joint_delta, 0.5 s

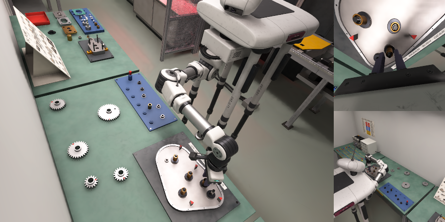R joints -11 105 -93 83 -75 89 -54, 585 463 59, 0 0 -100, -53 -85 0, 27. Torso joints 575. Base. Camera 1008 650 832, -44 -53 -72, -84 53 13

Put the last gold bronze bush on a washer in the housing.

R627529552636527511487500 B500500500
